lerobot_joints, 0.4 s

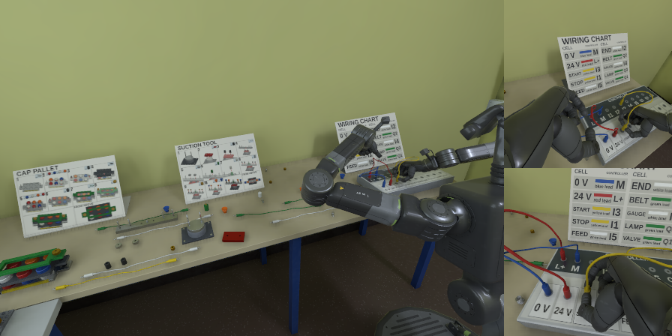R joints 115 48 -105 127 -133 52 -66, 510 -55 846, 8 56 -83, 100 -9 3, 1, tips 18 34 107, 22 55 108, 7 45 62, -10 43 56, -22 41 51. L joints 120 59 -80 118 93 -57 75, 494 99 1012, -6 -65 -76, -100 9 0, 11, tips 17 -28 106, 17 -66 108, 7 -43 74, -10 -41 66, -22 -39 60. Torso joints 139. Base. Camera -376 812 1496, 88 -15 -46, -20 -98 -6
{"right_j1.pos": 115.0, "right_j2.pos": 48.1, "right_j3.pos": -104.6, "right_j4.pos": 127.1, "right_j5.pos": -133.1, "right_j6.pos": 51.8, "right_j7.pos": -66.0, "right_grip.pos": 1, "right_thumb_x.pos": 17.8, "right_thumb_y.pos": 33.5, "right_thumb_z.pos": 106.7, "right_index_x.pos": 21.9, "right_index_y.pos": 55.0, "right_index_z.pos": 108.1, "right_middle_x.pos": 6.8, "right_middle_y.pos": 44.8, "right_middle_z.pos": 62.4, "right_ring_x.pos": -9.9, "right_ring_y.pos": 43.1, "right_ring_z.pos": 55.8, "right_little_x.pos": -21.6, "right_little_y.pos": 41.4, "right_little_z.pos": 50.6, "left_j1.pos": 119.6, "left_j2.pos": 58.9, "left_j3.pos": -79.8, "left_j4.pos": 118.3, "left_j5.pos": 93.2, "left_j6.pos": -56.7, "left_j7.pos": 74.5, "left_grip.pos": 12, "left_thumb_x.pos": 17.3, "left_thumb_y.pos": -28.1, "left_thumb_z.pos": 106.2, "left_index_x.pos": 17.4, "left_index_y.pos": -65.7, "left_index_z.pos": 107.7, "left_middle_x.pos": 6.5, "left_middle_y.pos": -43.1, "left_middle_z.pos": 74.0, "left_ring_x.pos": -10.0, "left_ring_y.pos": -40.6, "left_ring_z.pos": 65.7, "left_little_x.pos": -21.5, "left_little_y.pos": -38.8, "left_little_z.pos": 59.7, "t1.pos": 139.4, "forward.pos": 0.0, "left.pos": 0.0, "turn_left.pos": 0.0}

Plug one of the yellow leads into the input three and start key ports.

{"right_j1.pos": 114.2, "right_j2.pos": 48.0, "right_j3.pos": -104.8, "right_j4.pos": 126.8, "right_j5.pos": -134.2, "right_j6.pos": 51.6, "right_j7.pos": -65.7, "right_grip.pos": 0, "right_thumb_x.pos": 18.0, "right_thumb_y.pos": 42.5, "right_thumb_z.pos": 102.6, "right_index_x.pos": 20.6, "right_index_y.pos": 44.8, "right_index_z.pos": 101.2, "right_middle_x.pos": 6.8, "right_middle_y.pos": 44.8, "right_middle_z.pos": 62.4, "right_ring_x.pos": -10.3, "right_ring_y.pos": 42.7, "right_ring_z.pos": 55.8, "right_little_x.pos": -21.1, "right_little_y.pos": 41.1, "right_little_z.pos": 50.9, "left_j1.pos": 119.5, "left_j2.pos": 58.8, "left_j3.pos": -79.8, "left_j4.pos": 118.1, "left_j5.pos": 93.2, "left_j6.pos": -56.6, "left_j7.pos": 74.4, "left_grip.pos": 12, "left_thumb_x.pos": 17.5, "left_thumb_y.pos": -28.2, "left_thumb_z.pos": 106.1, "left_index_x.pos": 16.9, "left_index_y.pos": -65.6, "left_index_z.pos": 107.7, "left_middle_x.pos": 6.5, "left_middle_y.pos": -43.3, "left_middle_z.pos": 73.2, "left_ring_x.pos": -10.4, "left_ring_y.pos": -40.5, "left_ring_z.pos": 65.0, "left_little_x.pos": -21.3, "left_little_y.pos": -38.8, "left_little_z.pos": 59.7, "t1.pos": 139.2, "forward.pos": 0.0, "left.pos": 0.0, "turn_left.pos": 0.0}
